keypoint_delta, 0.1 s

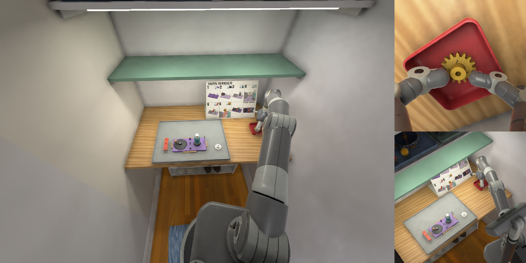R 478 760 702, 1 100 -3, 53 2 85, 25, tips 0 -27 159, 30 100 174, 0 22 161, -30 99 174. Base. Camera 786, 0 75 66, 100 0 0

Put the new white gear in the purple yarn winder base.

R500500500497500495503500505t500499499i500520487m500504500r500522486 B500500500
